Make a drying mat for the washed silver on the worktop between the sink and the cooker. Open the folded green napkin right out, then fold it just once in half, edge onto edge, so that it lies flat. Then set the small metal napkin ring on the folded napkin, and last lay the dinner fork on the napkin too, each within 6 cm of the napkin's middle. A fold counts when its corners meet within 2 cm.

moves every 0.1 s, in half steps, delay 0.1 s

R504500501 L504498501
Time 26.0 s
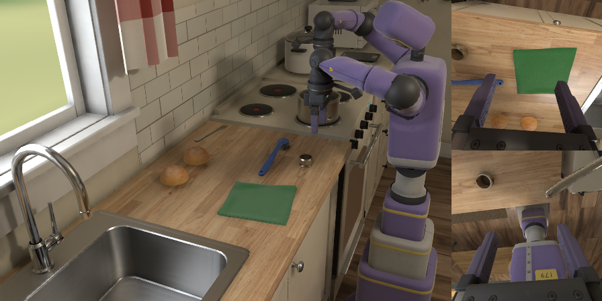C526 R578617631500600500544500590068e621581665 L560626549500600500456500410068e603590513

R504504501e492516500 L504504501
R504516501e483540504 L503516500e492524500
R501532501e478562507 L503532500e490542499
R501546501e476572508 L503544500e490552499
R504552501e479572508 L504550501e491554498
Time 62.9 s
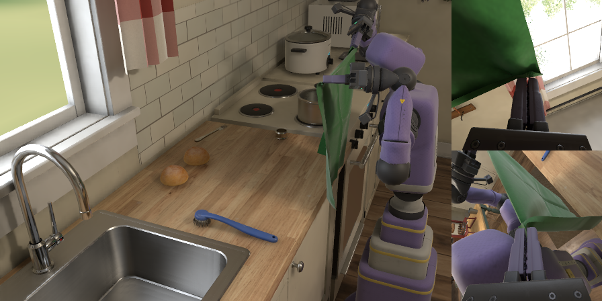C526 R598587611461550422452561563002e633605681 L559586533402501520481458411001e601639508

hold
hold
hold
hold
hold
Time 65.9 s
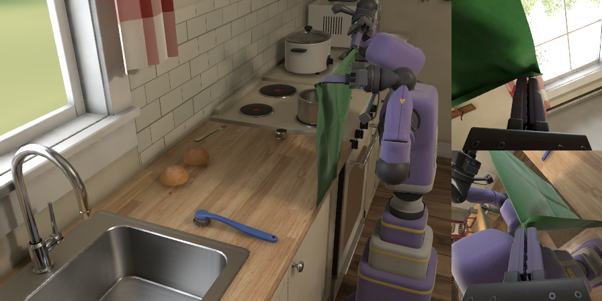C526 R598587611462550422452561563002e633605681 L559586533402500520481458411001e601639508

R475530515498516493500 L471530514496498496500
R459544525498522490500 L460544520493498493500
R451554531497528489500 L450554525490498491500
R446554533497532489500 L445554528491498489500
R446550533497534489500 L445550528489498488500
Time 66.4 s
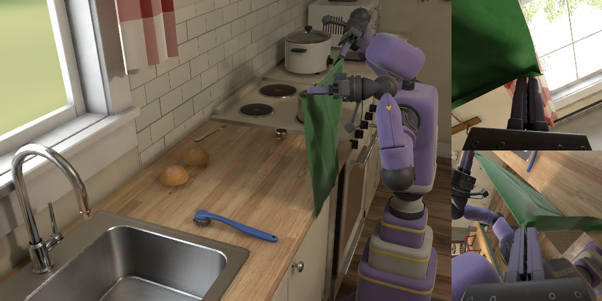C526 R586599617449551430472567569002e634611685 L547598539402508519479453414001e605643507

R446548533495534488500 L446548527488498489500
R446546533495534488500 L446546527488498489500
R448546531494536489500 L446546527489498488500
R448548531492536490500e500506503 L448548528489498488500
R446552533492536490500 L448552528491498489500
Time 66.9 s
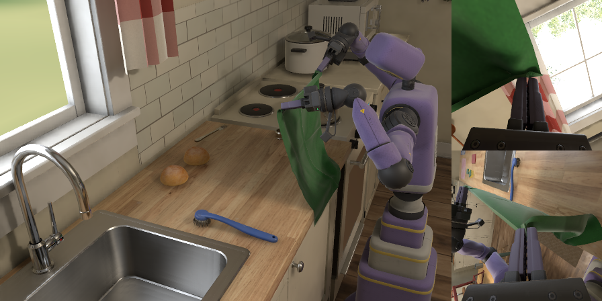C526 R570611625435553445501573569002e634614686 L531611547404520517475447419001e602641508

R448554531492536490500 L448554528491500489500
R449554530492534490500 L448556528489500488500
R449556530491534492500 L449556527489500488500
R449558530491536492500 L449556527491500489500
R451560531491536492500 L450558528490500491500
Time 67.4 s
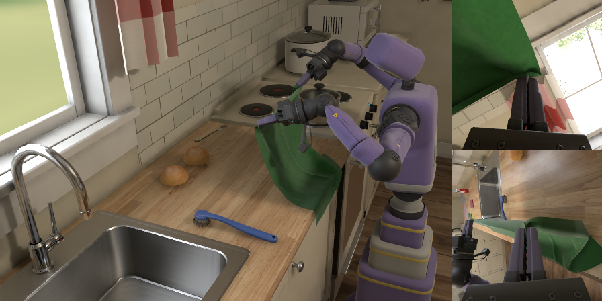C526 R555626632425555464529577558002e630617686 L516626554406532515469443424001e595637511

R452560529491534492500 L452560527488500489500
R452560527491534492500 L452560527489500488500
R455560526490536493500 L455558526491500489500
R457558526490536493500 L457558523491502489500
R460558523490534496500 L460556523491502489500e464490534
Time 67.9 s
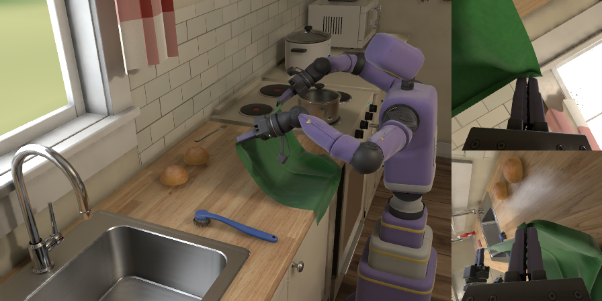C526 R541642640420558484550578537002e622623682 L502642561410542513462440430001e585634518

R460558523490534496500 L461556522491502489500e461490537
R459560525490536496500 L460558523491502489500e460492542
R456564525489536498500 L456564525491500489500
R449570527487532499500 L450568528491502489500
R445574528487528499500 L445572531489504488500
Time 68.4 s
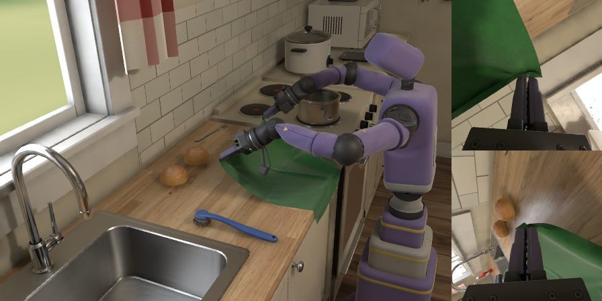C526 R527660646420560503560579510002e613631675 L488659568415552511454439435001e574633529

R446572530490524499500 L445570531491502489500
R450566528492518500500 L452564529492502490500
R459554525492514500500 L462554525494502492500
R467544519494510500500 L467544522494502495500
R477534514497506500500 L475532515496502496500
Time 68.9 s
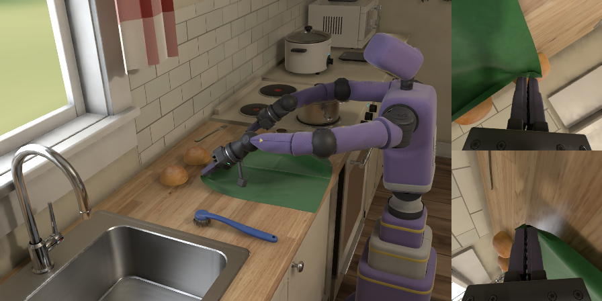C526 R513676653422562510561579493002e605641663 L474675575421561509447439441001e564639551

R486524509497504500500 L486522512
R497512506 L502512507
hold
hold
R510498498
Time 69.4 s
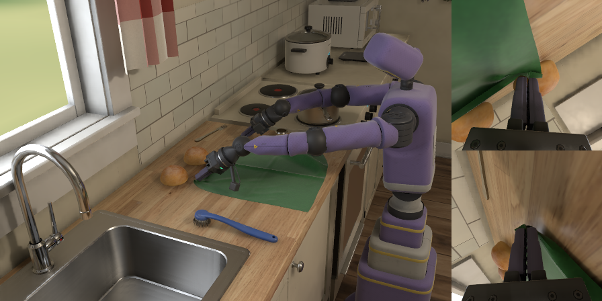C526 R510680655422562511561579491002e603644658 L470679577422561509446440441001e563642560

L511498499
hold
R511498499
R513498498
hold
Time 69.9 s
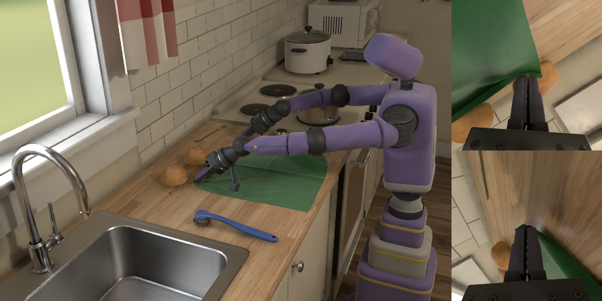C526 R510680655422562511561579491002e603644659 L470679576422562509446440441001e563642560

hold
R508498500500500500526 L513496501500500500526
hold
hold
hold
hold
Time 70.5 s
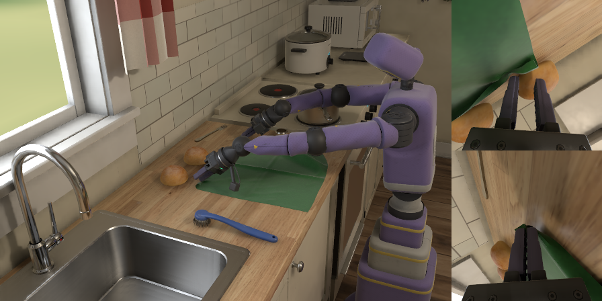C526 R510680655422562511561579492002e603644659 L470679576422562509446440441027e563642560

hold
hold
hold
R511496499
R513480504 L511480497
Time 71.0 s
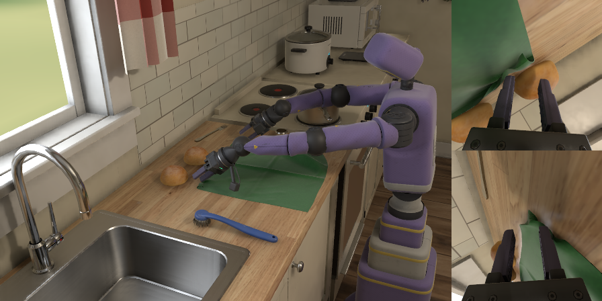C526 R510680654422562511561579492028e603644659 L470679576422562509446440441027e563642560

R515460508 L510458492
R523450502503494497500 L519446488501498496500
R533448490507486493500 L536448481502494491500
R544458478512478489500 L553460477505490488500
R551474470516474485500 L562476476508486485500
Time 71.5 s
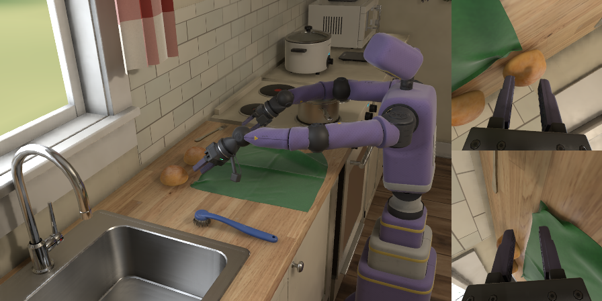C526 R514670655423564509564577497028e606638665 L472669574424564508445442440027e564636554

R554484467516472482500 L565486475509486484500
R552490466515472484500 L564490474508486483500
R554492467515472484500e509478511 L562492476508486483500e518484465
R555496469516470482500 L562496476508486483500e518486468
R556496467516470482500 L565496475508486483500e518496468
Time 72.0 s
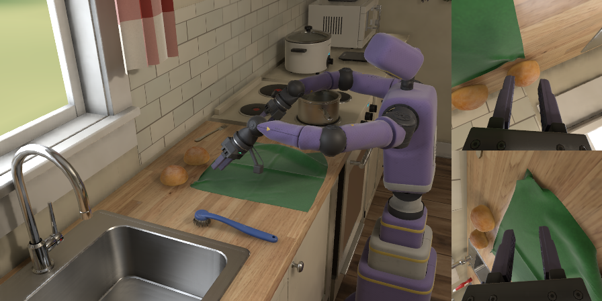C526 R528665645433574500571564528028e611630672 L490665566434575503447456428027e572630534

R555496466516472482500 L567496474506486481500e518498471
R556498465515472484500 L565498473506486481500
R558500466515472484500 L566500471509486481500
R561500466516470482500 L569500471509484481500
R562502464516470482500 L571500469508484483500
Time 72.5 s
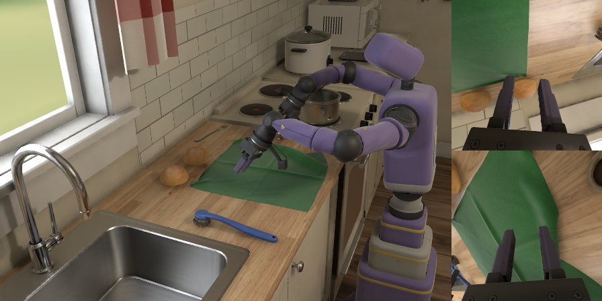C526 R543664636446584496568547556028e613625674 L507664558446584501451470418027e579631524

R563502463516472482500 L571504469508486483500
R563504463516472485500 L572506468509486481500
R565508461516470485500 L572510468509484481500
R566510463516470482500 L570514467507484480500
R565510464516472482500 L570516467506486481500
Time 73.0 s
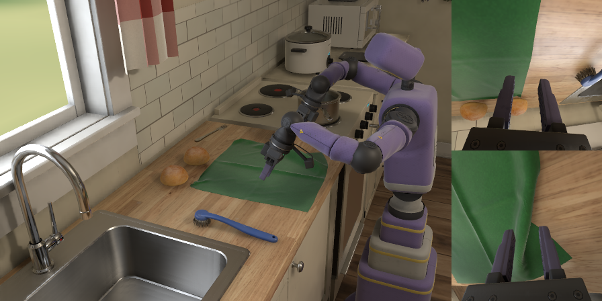C526 R560666626460592497555527579028e613621672 L526666549460592501460484410027e590636514

R565512464516472482500 L573516466508486483500
R565514464515474484500 L570518467508486483500
R561516466515474484500 L566520468508488483500e540526485
R552514472511478485500 L559518473506490484500
R543512477509482487500 L548516476505490488500
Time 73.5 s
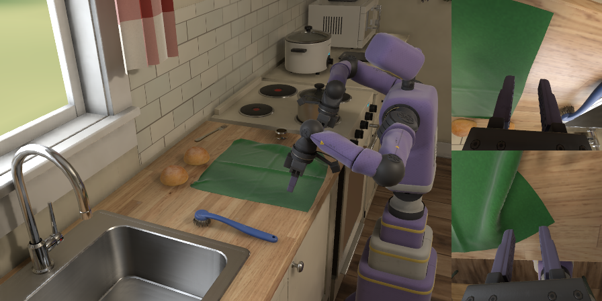C526 R576670616474597503536507593028e610619666 L544671540474597504470496405027e602643508

R536510481508486491500 L537514482504492490500
R528508487505490494500 L529508489502496491500
R517504493503494497500 L517504493501498496500
L507500498
hold
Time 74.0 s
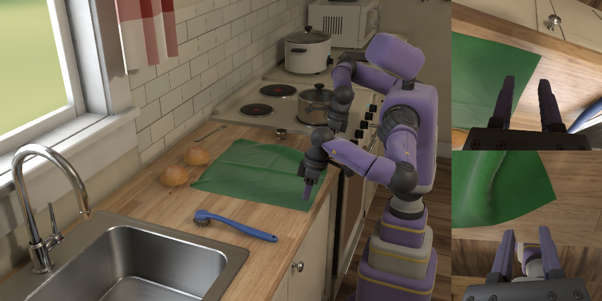C526 R583672612479598506527500596028e608619663 L551674536481598505474500403027e607645507

hold
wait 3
R499500501
hold
hold
R503498500
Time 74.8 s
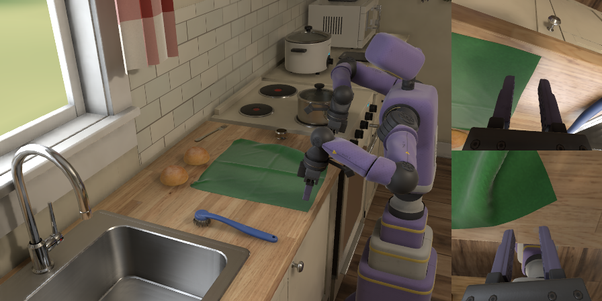C526 R582672612480598505527500596028e608619663 L551674536481598505474500403027e607645507

L504498501
R503498503500498500500
R500500506500492497500
R496502510500486497500
R492510515500482497500
R488518519500478497500
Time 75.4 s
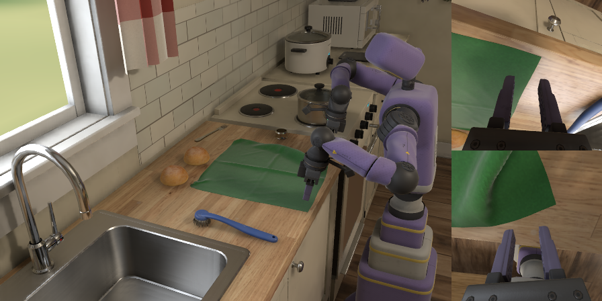C526 R581673614481598504517500598028e609621665 L551674536481598505474500403027e607645507

R487532521500478497500e504518517
R488544519499482499500
R492540515500490500500
R498528509500496500500
R500518503
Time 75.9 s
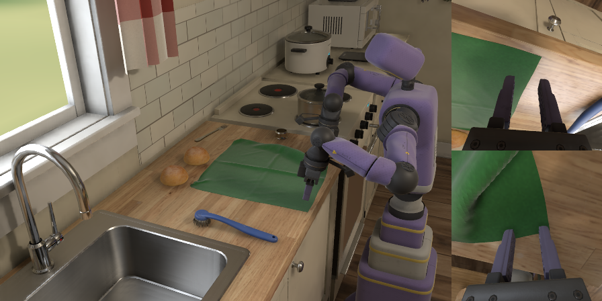C526 R577683618483599501504500600028e609627668 L551674536481598505474500403027e607645507

R503512503500502500500
R510506501500508500500
R518500498500514500500
R527500494500522500500
R532500491500528500500
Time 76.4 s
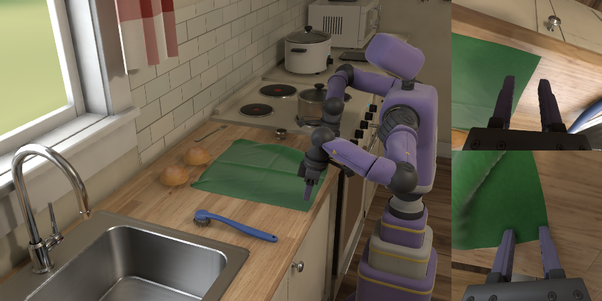C526 R580684618483599502514500599028e609627668 L551674536481598505474500403027e607645507

R535500491500530500500
R532500491500528500500
R528500493500522500500
R524500495500518500500
R518500498500514500500
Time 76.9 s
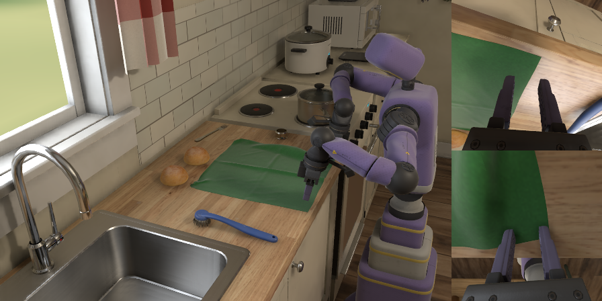C526 R587684615484598506535500593028e608626666 L551674536481598505474500403027e607645507

R513498498500510500500
R508484500
R507468501
R506464503
R503468503
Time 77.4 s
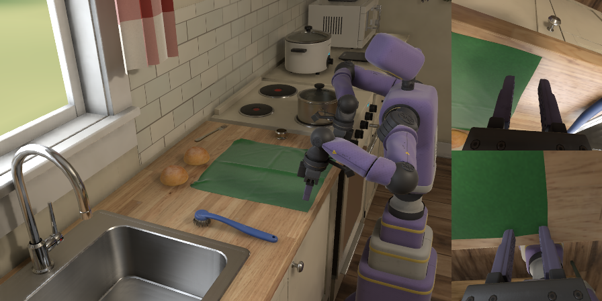C526 R589679615484598507541500591028e608623666 L551674536481598505474500403027e607645507

R503482503
hold
hold
R507510504 L503520503
R510522507 L504540504
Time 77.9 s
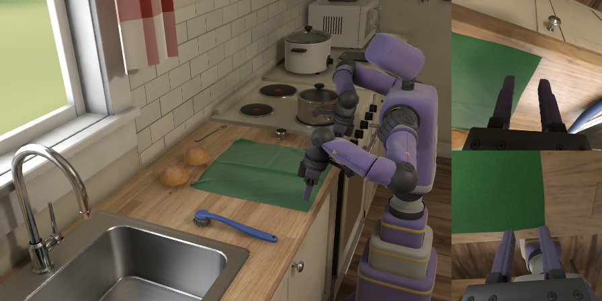C526 R590678616484598507541500591028e609622666 L551676536481598505474500403027e608645507

R507528507 L506540503
R504528504 L504532501
R503522500 L503522500
R503514500 L503514500
R503506500
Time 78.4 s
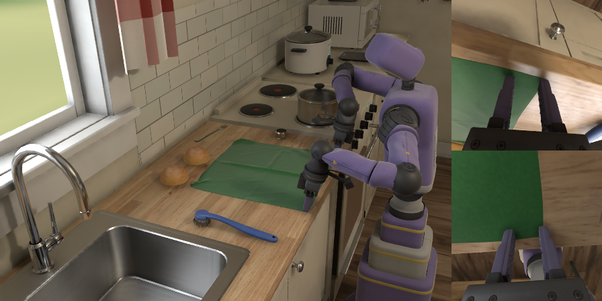C526 R590684616484598507541500591028e608626667 L552684536481598505474500403027e610646506

hold
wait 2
R503502500500500500490 L503504500500500500490
R503502500500500500490 L503504500500498500490
R501502501500500500490 L503504500500498500490
R501502501500500500490
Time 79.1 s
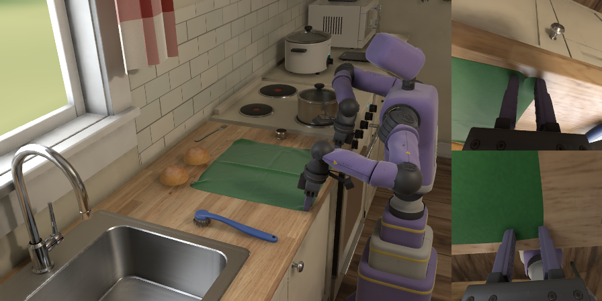C526 R590684616484598507541500591018e608626667 L552684536480598505475500403017e610646506

R504502501500500500503 L501504501500500500504
hold
R503502503
hold
R503502503500500500490 L503504500500500500490
R501502501500500500490 L503504500500500500490
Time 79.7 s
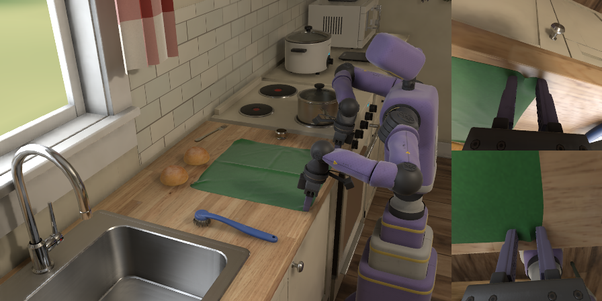C526 R590684616484598507541500591021e608626667 L552684536481598505475500403021e609646506

R501502501500500500490 L503504500500500500490
R504502501 L503504500500500500503
R504502501500500500495 L503504500500500500494
R504502501501500499495 L503504500499500501493
L503504500499500501493
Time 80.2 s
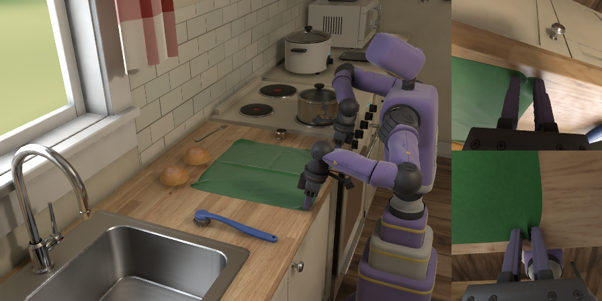C526 R590684616484598507541500591003e608626667 L552684536481598505474500403008e610646506

R503502503500500500495 L501504499499500499495
hold
hold
hold
hold
